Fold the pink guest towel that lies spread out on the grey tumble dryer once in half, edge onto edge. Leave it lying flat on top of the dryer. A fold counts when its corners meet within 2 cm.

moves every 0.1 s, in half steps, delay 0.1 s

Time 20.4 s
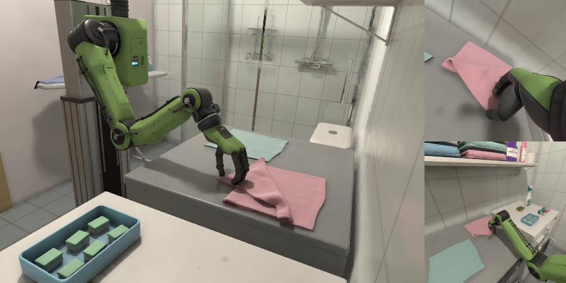C520 R519587422505600496578493438040t515520624i521575625m504575625r488575622e439577465

R500506500
R500508500
R500510500
R500512500
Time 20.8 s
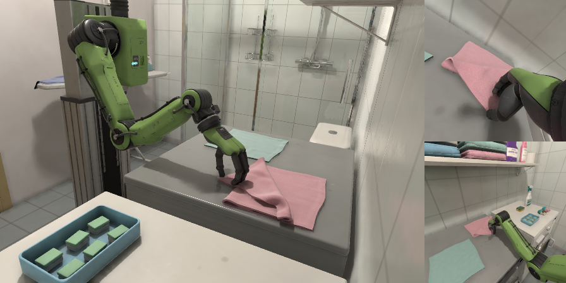C520 R519588422506600496578493438040t514520624i521575625m504575625r488575622e439578465

Rt501503500i500497500m500497500r500497500
Rt501512498i500494499r500495500
Rt502523495i500488498m500494499r500495500
Rt503529491i500484496m500492498r500496500
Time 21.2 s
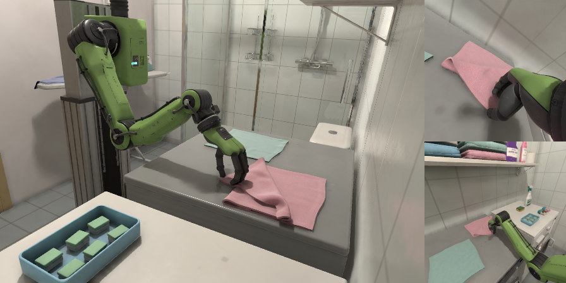C520 R519588422506600496578493438031t515526623i521571625m504572625r488571622e439578465

Rt503524492i499484496m500491498r500496500
R498508500t501511497r500495500
R498508500t500501500i500495499m500497500r500495500
Rt500497502i500496500m500499501r500495500
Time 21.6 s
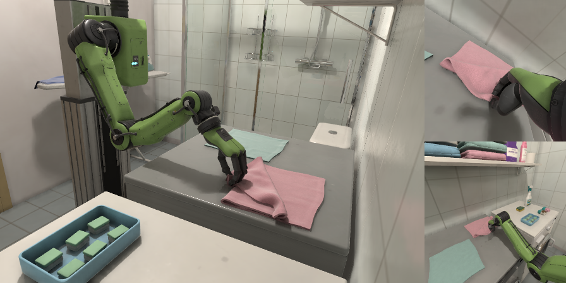C520 R519589422506600496578493438003t516545619i520562623m504563623r488565622e438578465

R498510500t500494502i500498500m500500501r500496500
Rt499493503i500499501
Rm500501501r500498500
Rt499495502i500501501r500501500
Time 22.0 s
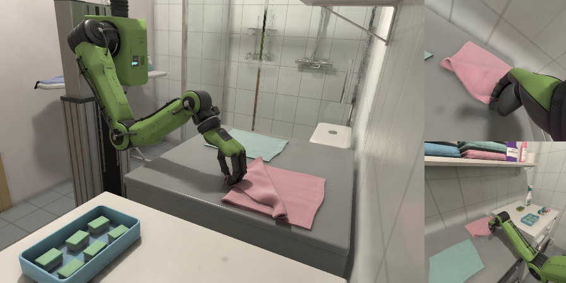C520 R519589422506600496578492438009t516538622i521562624m504563624r488561622e438578465

Rt499493502m500500501r500503500
Rt500500501i500499500m500501501r500499500
Rt501506498i500496499m500499500
Rt501510497i500494498
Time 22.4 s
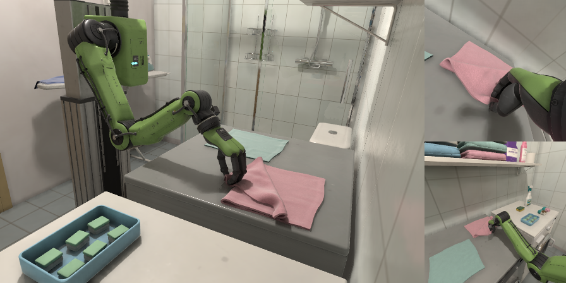C520 R519589422506600496578492438010t515537623i521562625m504563624r488561622e438578465

Rt501511496i500493498m500497499
Rt502519492i500488496m500495499r500499500
Rt503527486i499483494m500492498
Rt504528485i499482493m500493498r500499500
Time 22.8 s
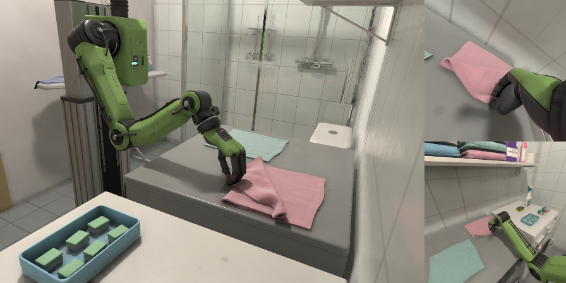C520 R519589422506600496578492438002t516543621i521559624m504560623r488559622e438578465

Rt504528484i499481492m500493497r500498500
R498512500t504528484i500480492m500493497r500498500
Rt504528484m500492497r500498500
Rt504529484i500479492
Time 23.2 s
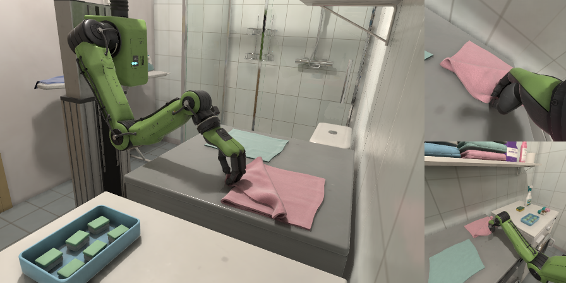C520 R519589422506600496578492438000t516544621i521560624m504558623r488557622e438578465

Rr500499500
Rt503529483i496479491m501493497r500498500
Rt503529483r500498500
Ri491481492m501492497
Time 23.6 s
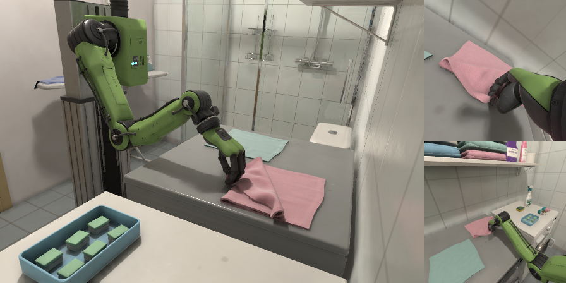C520 R519589422506600496578492438000t517545621i529557624m504557623r488556622e438578465

hold
R500514500
Ri499477490r500499500
Rt506529483
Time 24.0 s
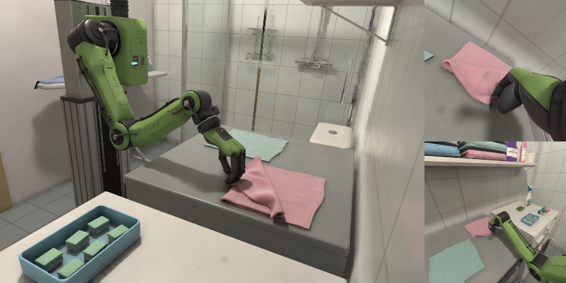C520 R519589423507600496578492438000t514546621i519559625m503557623r488555622e438578466

R502504498500498504500
R506484501
R518458502500496502500t504529483
R536436502500494500500
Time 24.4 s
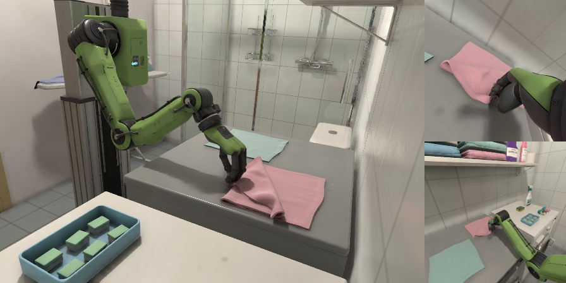C520 R520586422505600496579494439000t516546621i525559625m504558624r488554622e440577465

R557434503500490500500
R577442505500486500500m501490496
R592454507500484498500
R598468508500484498500
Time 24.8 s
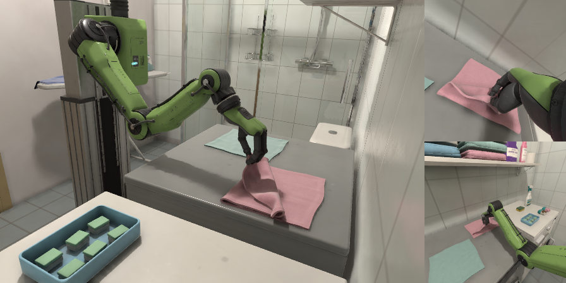C520 R534573423506600497584493446000t517545621i525559625m505557624r488554622e453567463

R602484508500484498500t503530483
R604500508500486498500r500499500
R595516506500488498500
R577528507500490498500t503530482i494476489
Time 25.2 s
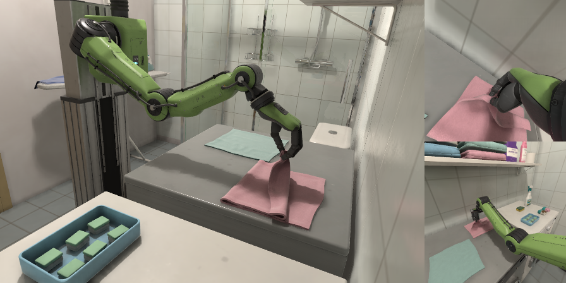C520 R556571424506600498590493456000t517546622i525559626m505557624r488553622e467551464

R563532504498494496500
R547536504500496496500
R533542504500498498500m500490495
R520540502
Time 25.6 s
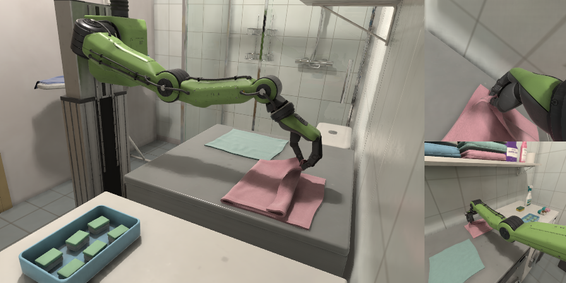C520 R569578426507600498591493460000t517546622i525559626m505557624r488553622e475536463

R510522501
hold
hold
hold
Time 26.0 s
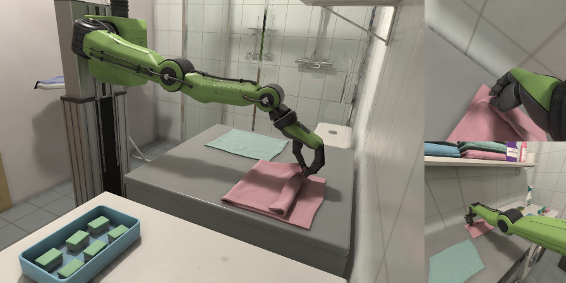C520 R571582426507600497591492460000t517546622i525559626m504557624r488553622e477528463

R502502500498498498500
R510502499495498493500
R516500498495500489500
R512500499497500490500t501518491i496485494m500496498r500505500
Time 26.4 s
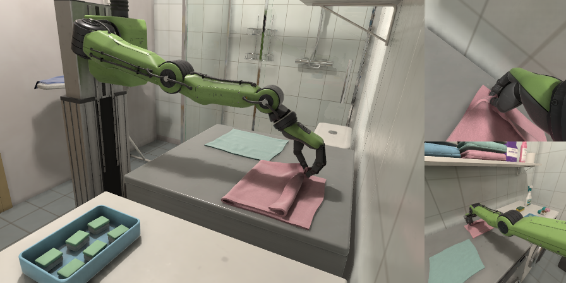C520 R572582425511599495591488461000t517546622i525560626m504557624r488553622e477529463

Rt499493500i497501498m500508500r499515501
Rt498476503i497513500m500515501r500519500
Rt499472503i498515500m500517501r500512499
Rt500477502i498513501r500509499
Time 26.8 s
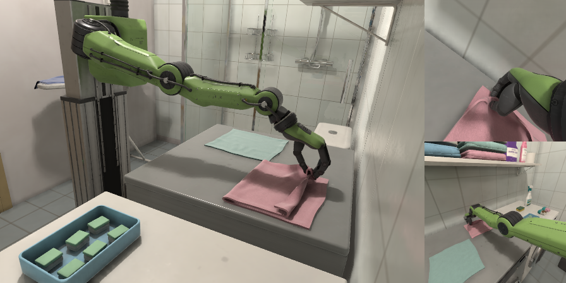C520 R573582425514599494591485461020t515532623i522567625m504568625r487569622e477530463

Rt500491500i499505500m500504500
Rt500499500i499500500r500503500
R500496500i500499500m500499500
R500478500
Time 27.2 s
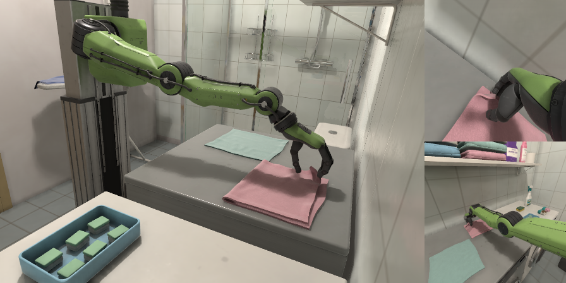C520 R573582425514599494591485461042t515518624i521575626m504575625r487575621e477530463

R498456500500500502500
R494436501502500504500
R486428504502500504500
R469438508502500504500
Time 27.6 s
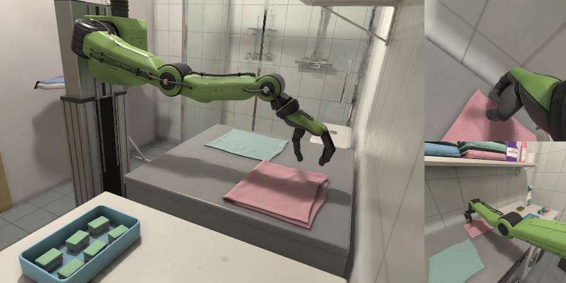C520 R573571425512599495591487461040t515519624i521574626m504574625r487575621e476531463

R453454512503500506500
R439464513503502506500
R426472517503502506500
R416476520503502506500
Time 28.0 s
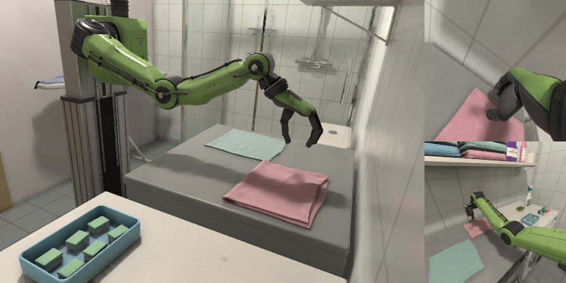C520 R561561428509599496591490460040t515519624i521574626m504574625r487575621e473541465

R414476523503504508500
R420478522
R428482519503504506500
R447488512
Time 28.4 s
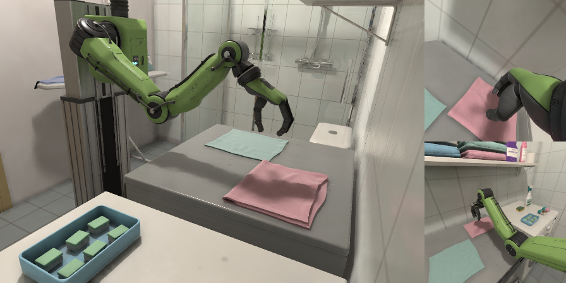C520 R543556433506600498590493458040t515519624i521574626m504574625r487575621e466554466

R476494505
hold
hold
R500500500
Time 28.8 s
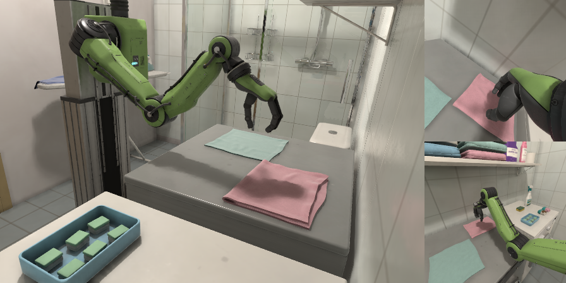C520 R538555434505600498590495457040t515519624i521574626m504574625r487575621e464557466

hold
hold
hold
hold
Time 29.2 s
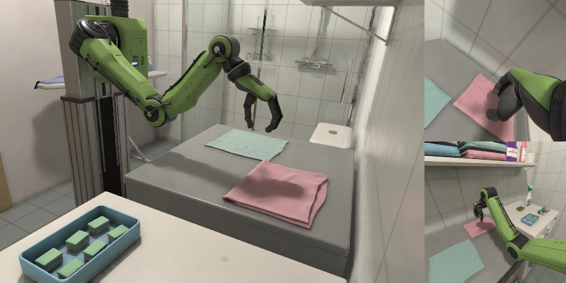C520 R538555434505600498590495457040t515519624i521574626m504574625r487575621e464556466

hold
hold
hold
hold
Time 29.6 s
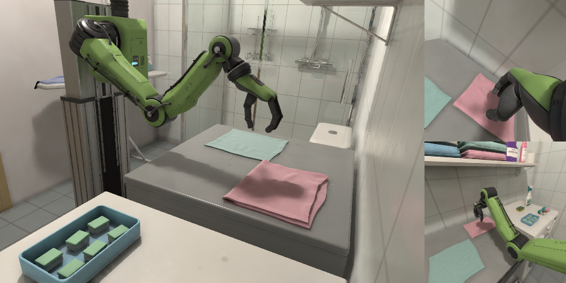C520 R538555434504600498590495457040t515519624i521574626m504574625r487575621e464556466

hold
hold
hold
hold
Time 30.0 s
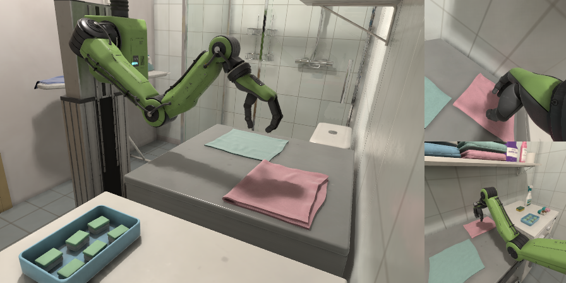C520 R538555434504600498590495457040t515519624i521574626m504574625r487575621e464556466

done
